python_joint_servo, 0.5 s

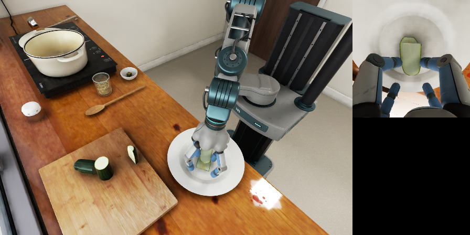R joints 49 -81 14 109 0 46 -46, 515 96 52, 16 11 -98, 18 97 14, 70, tips 0 -38 157, 37 0 158, 0 51 158, -51 0 158. Torso joints 581. Camera 820 282 646, -44 -49 -75, -77 64 4
arm.servo_j([0.850, -1.416, 0.248, 1.894, -0.005, 0.804, -0.809])
arm.gripper.move(0.070)
arm.move_thumb(0.000, -0.038, 0.157)
arm.move_index(0.037, 0.000, 0.158)
arm.move_middle(0.000, 0.051, 0.158)
arm.move_ring(-0.051, 0.000, 0.158)
torso.move(0.581)

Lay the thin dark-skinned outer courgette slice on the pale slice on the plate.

arm.servo_j([0.854, -1.420, 0.274, 1.919, -0.004, 0.752, -0.810])
arm.gripper.move(0.068)
arm.move_thumb(0.000, -0.036, 0.157)
arm.move_index(0.034, 0.000, 0.158)
